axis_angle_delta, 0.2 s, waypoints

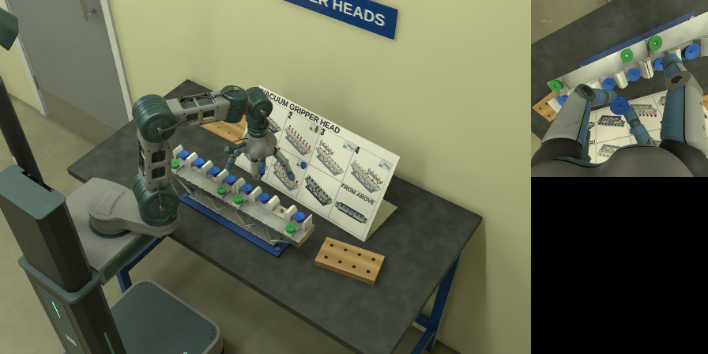R 395 -312 231, -1 0 -100, 92 38 0, 22, tips 0 -20 157, 97 0 156, 0 22 157, -97 0 156. Base. Camera -648 -1170 1579, 55 44 -71, 60 -80 -3

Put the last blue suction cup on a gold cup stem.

position: -1.8 -7.6 -1.0; rotation: -0.13 -0.60 -0.79 1.5; gripper: 0.8; thumb: 0.0 1.7 -0.9; index: 0.0 0.0 0.0; middle: 0.0 -2.9 -1.8; ring: 0.0 0.0 0.0
base: -0.1 0.0 0.0
